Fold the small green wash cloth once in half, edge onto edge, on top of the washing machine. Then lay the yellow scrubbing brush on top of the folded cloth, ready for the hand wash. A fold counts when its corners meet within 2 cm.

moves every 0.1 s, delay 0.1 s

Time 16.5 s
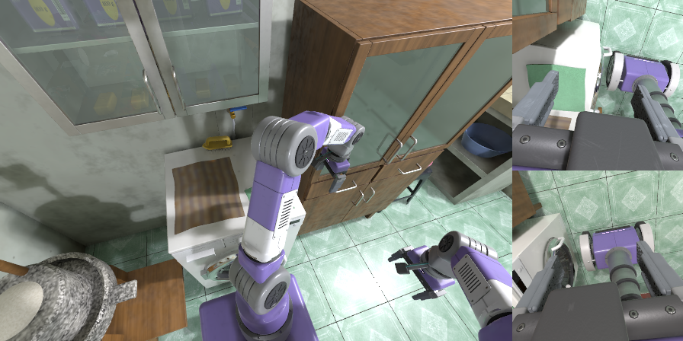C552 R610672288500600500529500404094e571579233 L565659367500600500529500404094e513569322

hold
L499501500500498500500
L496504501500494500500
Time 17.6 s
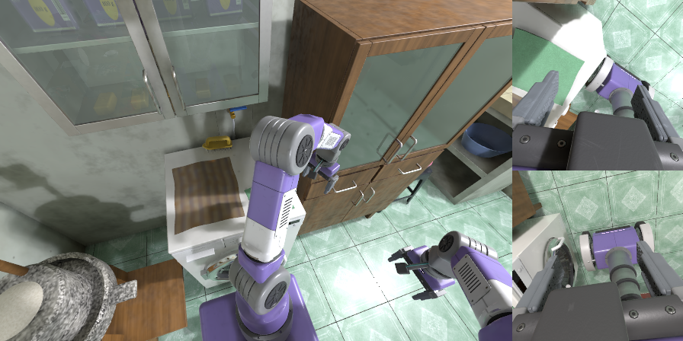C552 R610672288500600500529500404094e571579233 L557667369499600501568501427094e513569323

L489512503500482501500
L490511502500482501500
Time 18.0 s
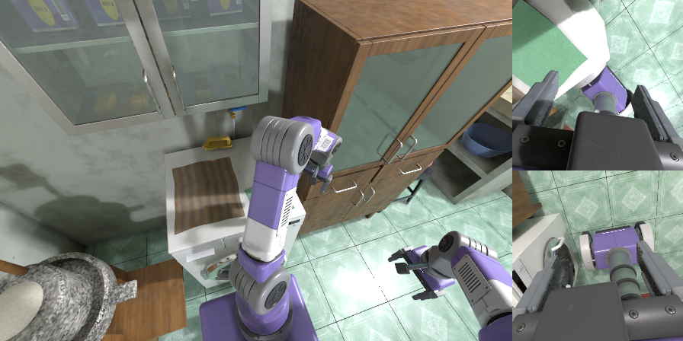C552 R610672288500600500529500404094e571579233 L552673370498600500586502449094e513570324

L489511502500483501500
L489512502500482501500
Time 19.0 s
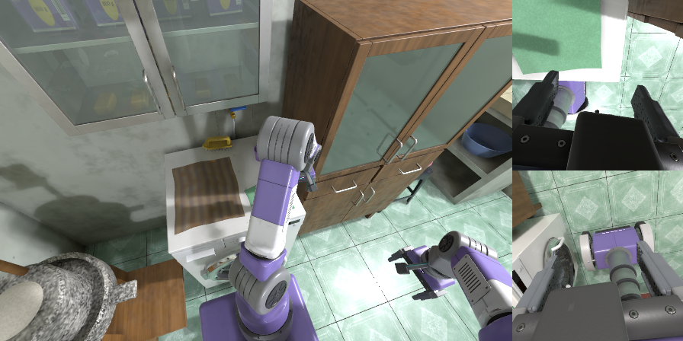C552 R610672288500600500529500404094e571579233 L540686372497600499599503515094e515573327

L490510502500483500500
L491510502500485501500
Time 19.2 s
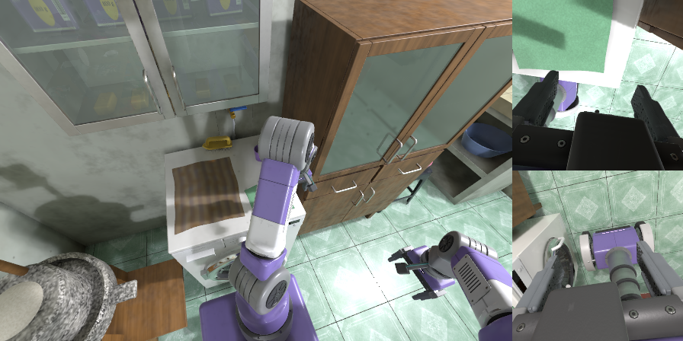C552 R610672288500600500529500404094e571579233 L538688373497600499596503529094e516574328

L493508502501488501500
L495506501501491500500
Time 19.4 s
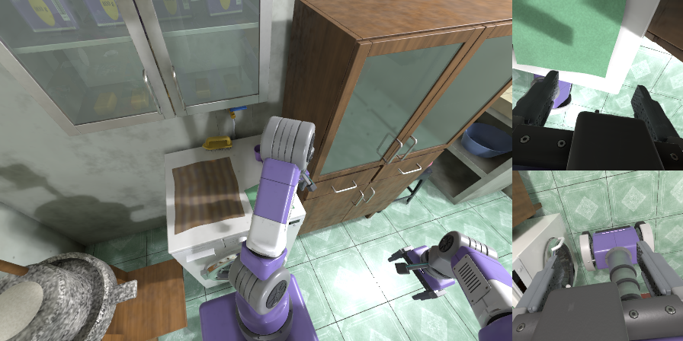C552 R610672288500600500529500404094e571579233 L536690373497600498592504539094e516575329

L497503500500495500500
L498501500500498500500
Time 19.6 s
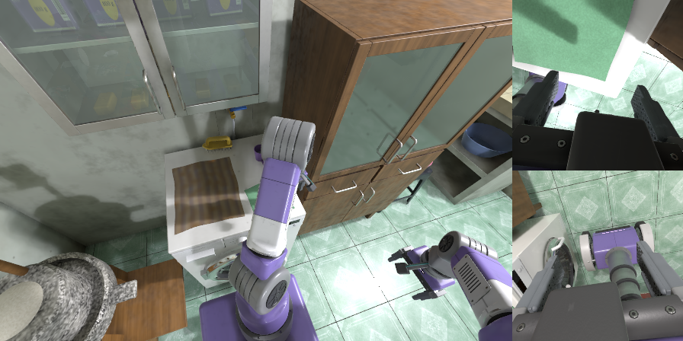C552 R610672288500600500529500404094e571579233 L535691373497600499589503545094e517575330

hold
hold
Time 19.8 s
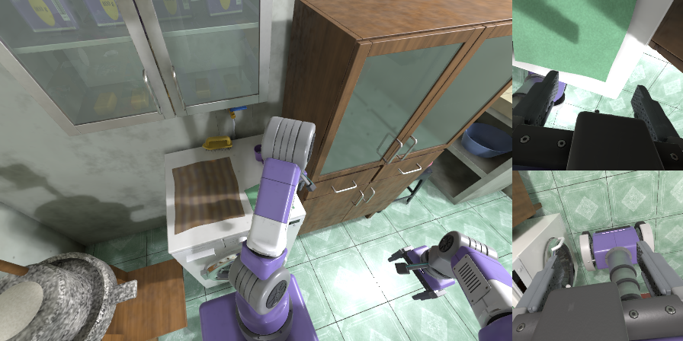C552 R610672288500600500529500404094e571579233 L535691373497600499589503545094e517575330

L500508507499501501460
L500518514499502501460
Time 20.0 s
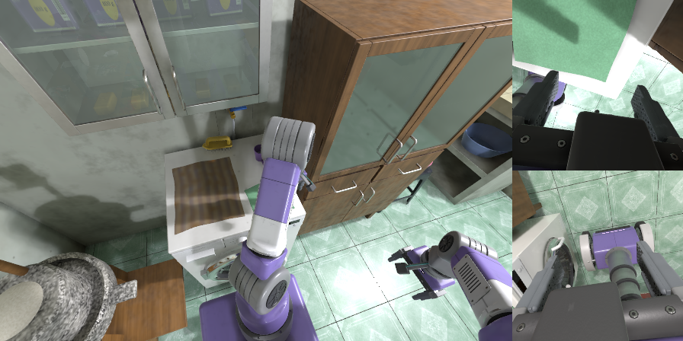C552 R610672288500600500529500404094e571579233 L535692374497600499589504545094e517575330

L500526521499503502460
L499530525499503502460
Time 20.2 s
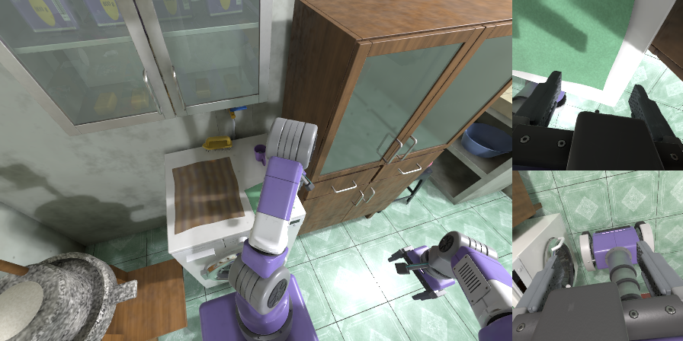C552 R610672288500600500529500404094e571579233 L534697377495600498590505544080e519579333

L499529523499503502461
L499525518500502502500
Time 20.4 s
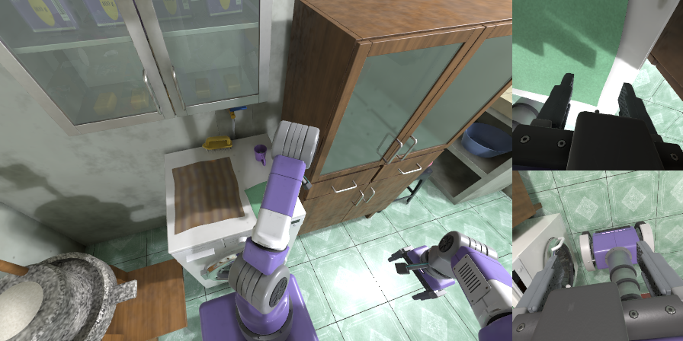C552 R610672288500600500529500404094e571579233 L534704383493600497591507542051e522585339

L499519512500501501500
L500515505
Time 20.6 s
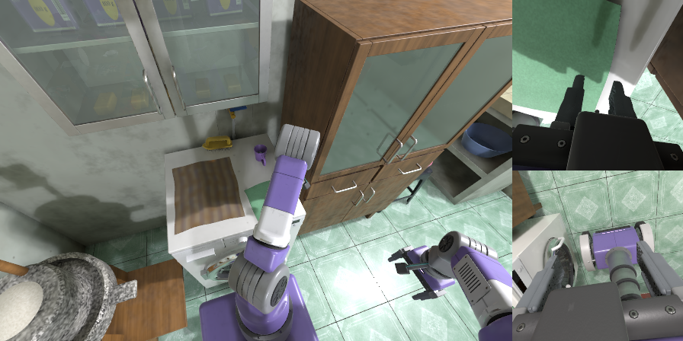C552 R610672288500600500529500404094e571579233 L534709386492600496591509540034e525591342

L500513501
L501512501
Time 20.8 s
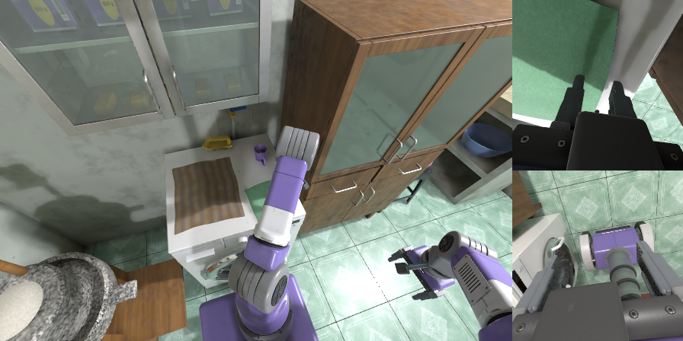C552 R610672288500600500529500404094e571579233 L534712387492600496591509540034e526594344

L500508501
hold
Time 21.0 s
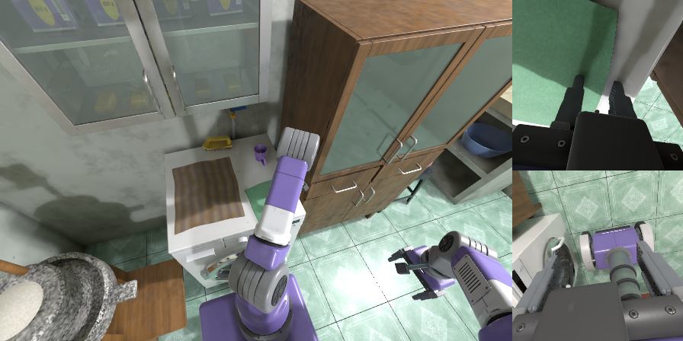C552 R610672288500600500529500404094e571579233 L534714388492600496591509540034e526596346

hold
hold
L498502499500500501489
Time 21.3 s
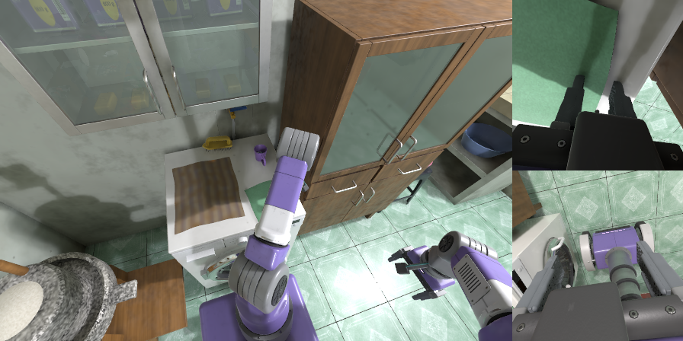C552 R610672288500600500529500404094e571579234 L534714388492600496591508540034e526596346

L497503499500500501483
L496503498499500502500
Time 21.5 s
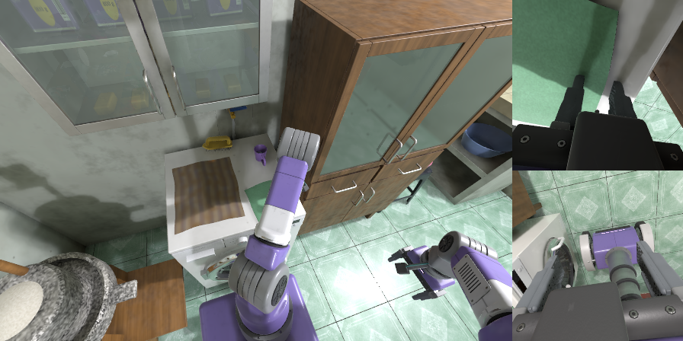C552 R610672288500600500529500404094e571579233 L534714388492600497591509540034e526596346

L494502498499500502477
L497502499
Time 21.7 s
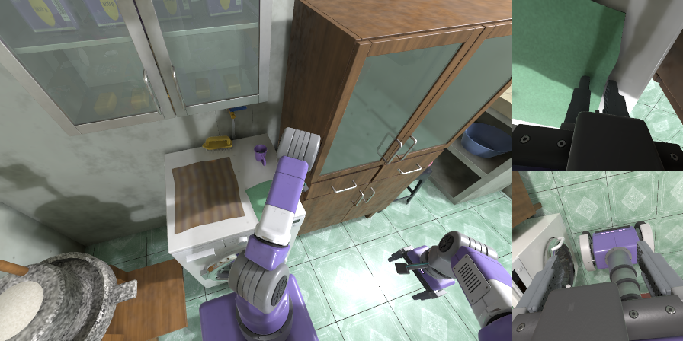C552 R610672288500600500529500404094e571579234 L533714387490599496591510540016e527596346

L496503498499500501493
L495503497499500502493
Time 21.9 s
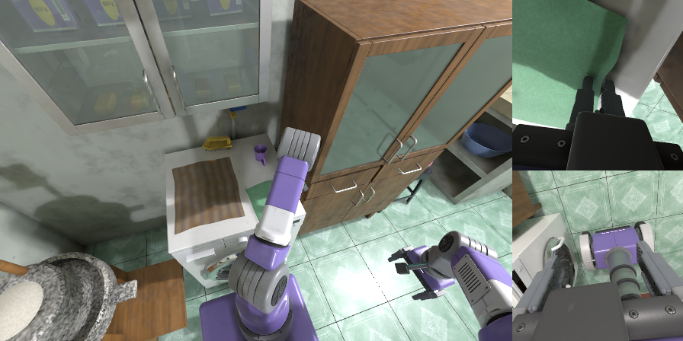C552 R610672288500600500529500404094e571579233 L533714387490599496591511540012e527596346

L495504497499500502495
L496503497499500502495
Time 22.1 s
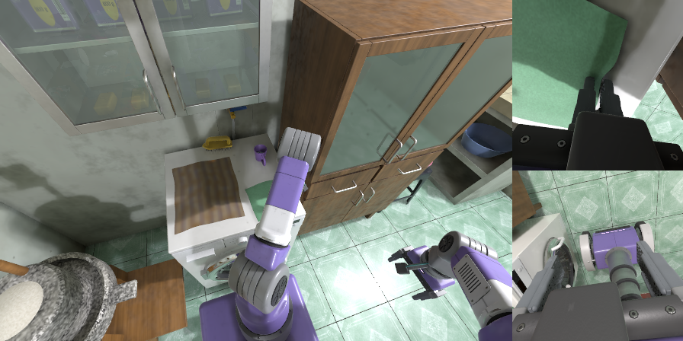C552 R610672288500600500529500404094e571579234 L532714387489599495591512540011e527596346

L496503498499500502495
L496503498499500501495
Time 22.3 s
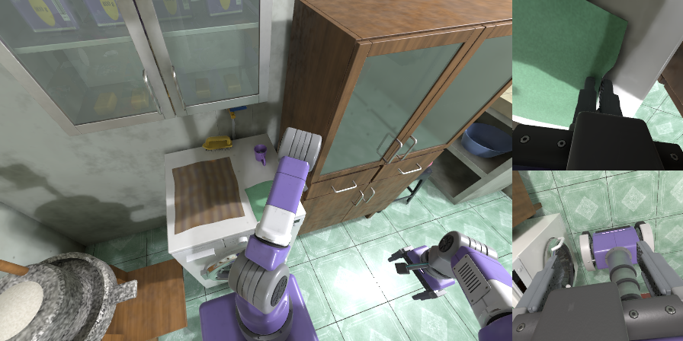C552 R610672288500600500529500404094e571579233 L532713387488599495591513540009e527596345

hold
hold
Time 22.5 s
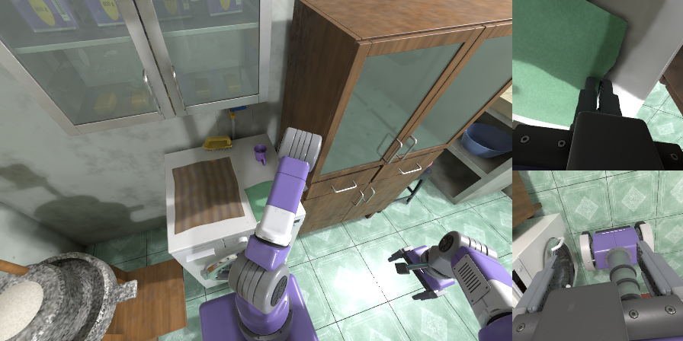C552 R610672288500600500529500404094e571579234 L531713387487599494591514540008e527596345

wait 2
L499503499
L499499499501500498500
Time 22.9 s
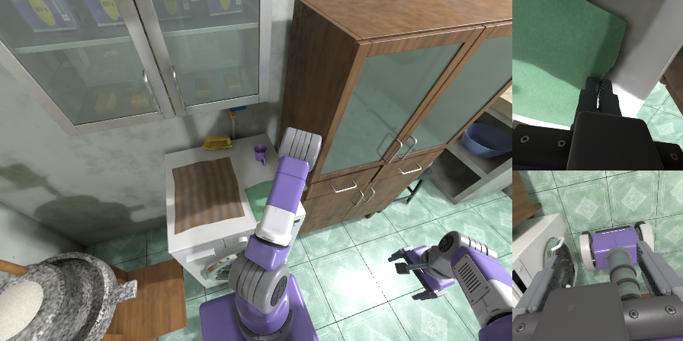C552 R610672288500600500529500404094e571579234 L531713387487599494591514540008e527596345

L499494499502500495500
L499491499503500494500
